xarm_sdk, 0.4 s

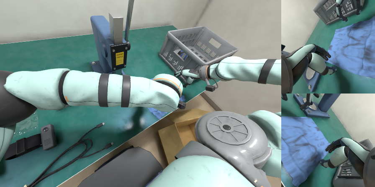R 348 -452 64, 0 1 -100, 97 25 0, 34, tips 13 19 104, 17 63 105, 3 67 105. L 360 -250 70, 0 0 -100, -85 53 0, 34, tips 13 -16 104, 18 -62 105, 3 -63 105. Camera 233 -50 426, 36 -41 -84, -52 -83 19
right.set_servo_cartesian([348.0, -451.8, 63.5, 179.8, -0.6, 104.6])
right.set_gripper_position(354)
right.move_thumb(13.1, 18.7, 103.6)
right.move_index(17.4, 62.9, 104.9)
right.move_middle(3.5, 66.8, 104.7)
left.set_servo_cartesian([360.3, -250.3, 70.3, 179.9, -0.3, -122.1])
left.set_gripper_position(360)
left.move_thumb(12.8, -15.8, 104.2)
left.move_index(17.8, -62.3, 105.3)
left.move_middle(3.1, -62.7, 105.3)

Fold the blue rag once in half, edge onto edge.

right.set_servo_cartesian([361.6, -468.4, 72.0, 179.8, 0.0, 100.1])
right.set_gripper_position(306)
right.move_thumb(12.8, 15.3, 104.1)
right.move_index(17.6, 63.1, 106.1)
right.move_middle(3.5, 63.2, 105.1)
left.set_servo_cartesian([360.5, -250.4, 70.1, 179.9, -0.3, -122.2])
left.move_thumb(12.5, -15.4, 104.4)
left.move_index(17.9, -62.8, 105.6)
left.move_middle(3.9, -63.5, 105.0)
